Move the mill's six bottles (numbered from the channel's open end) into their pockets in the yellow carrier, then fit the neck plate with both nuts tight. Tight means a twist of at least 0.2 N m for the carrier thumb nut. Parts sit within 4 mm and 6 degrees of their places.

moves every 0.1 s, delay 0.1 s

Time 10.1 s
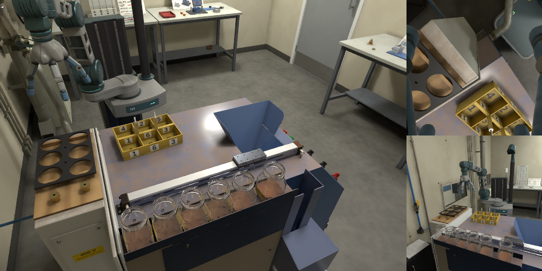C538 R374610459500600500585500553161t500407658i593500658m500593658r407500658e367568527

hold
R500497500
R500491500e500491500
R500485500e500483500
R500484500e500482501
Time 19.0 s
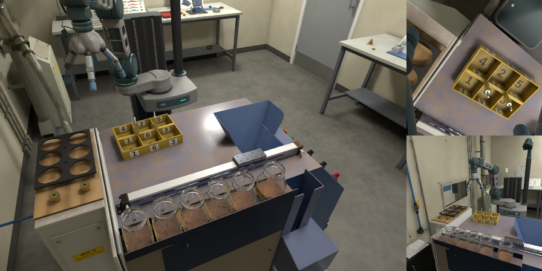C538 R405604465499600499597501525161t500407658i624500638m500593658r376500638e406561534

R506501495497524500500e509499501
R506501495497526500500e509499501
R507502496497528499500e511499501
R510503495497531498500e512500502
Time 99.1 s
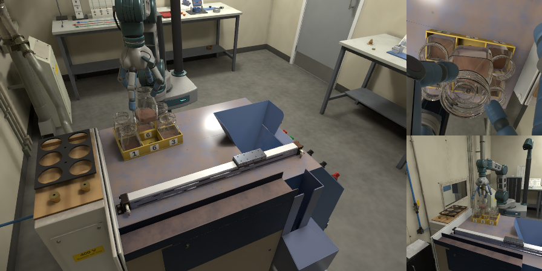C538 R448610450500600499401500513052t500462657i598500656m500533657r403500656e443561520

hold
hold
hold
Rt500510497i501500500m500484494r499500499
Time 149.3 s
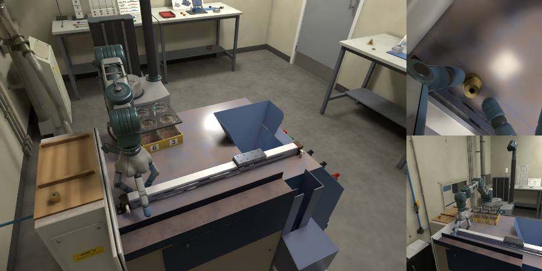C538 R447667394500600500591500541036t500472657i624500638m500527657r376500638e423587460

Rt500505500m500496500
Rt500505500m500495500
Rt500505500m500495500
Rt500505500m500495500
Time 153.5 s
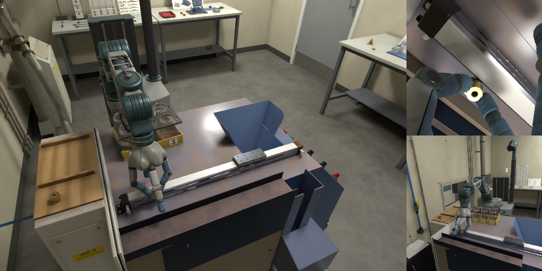C538 R463657383510597476591500541014t500484657i598500656m500517657r403500656e427584463

R497500506
R497501507
R497501507t500505498m500490496
R497501507t500503499i502500499m500494497r498500499
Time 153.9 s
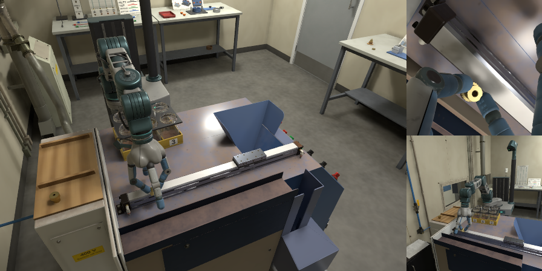C538 R462657386510597476591500541014t500484657i598500656m500517657r403500656e425581466

R496501508i505500497r495500498
R497500507i507500496r493500497
R498500506i506500496r493500497
R498500504
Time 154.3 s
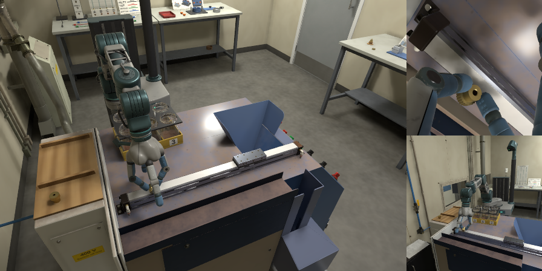C538 R460657388510597476591500541014t500483658i602500654m500517657r398500654e424579468

hold
Rt500504498i502500499r498500499
Ri501500500r498500499
Rr498500499
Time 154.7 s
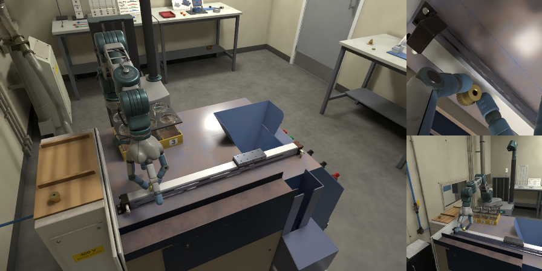C538 R460657389510597476591500541014t500484657i606500651m500517657r393500652e423578468

R500501500m500493497r497500498
R500502501r496500497
R499503502501500500500
Ri499500501r499500499
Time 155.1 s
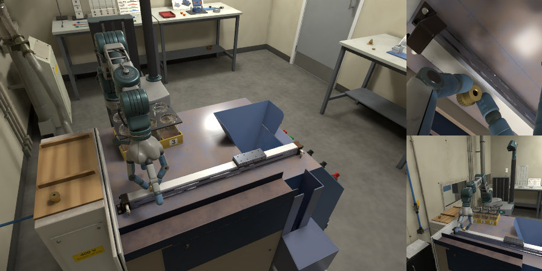C538 R460657390510597477591500541014t500484657i606500651m500517657r390500649e423578468

R499502501501500501500i498500501r502500501
R500502501501500501500m500492496r504500502
Rt500502499i499500500m500496498r501500501
R500501500501500500500t500501500i502500499m500501500r498500499
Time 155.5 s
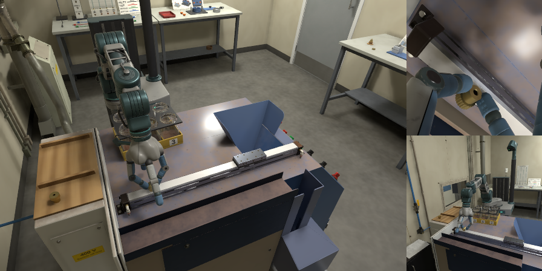C538 R459658390509597478591500541014t500484657i605500652m500517657r391500650e423579468

Rt500498500i502500499m500503500
R500500499t500495500m500504500
R500500500501500501500t500493500i506500496m500506500r495500496
R500499500t500493500i512500492r491500493
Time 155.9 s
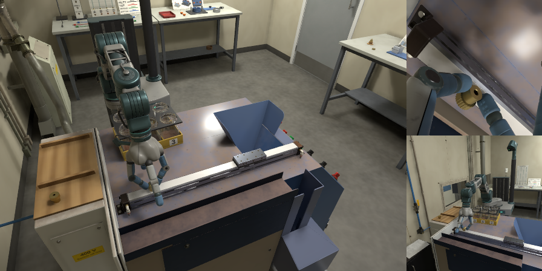C538 R459658390509597479591500541021t500481657i606500651m500520657r389500649e424579467

R500499500500500500500t500497500i513500491r490500492
Ri511500492m500501500r492500493
Ri507500494
Rr497500497
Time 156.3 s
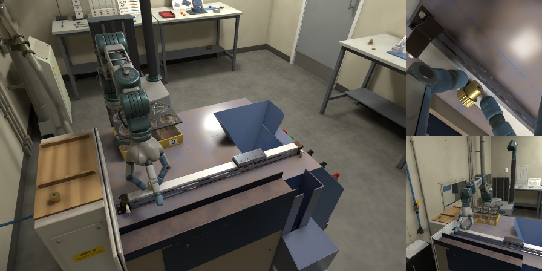C538 R459658390509597479591500541029t500476657i619500643m500524657r379500641e424579467

Ri503500497
R500500500501500500500t500503500m500497500
R501499500504500502500t500502499i500500499m500496498r501500501
R501499499506500503500t500504500i501500499m500496500r499500500
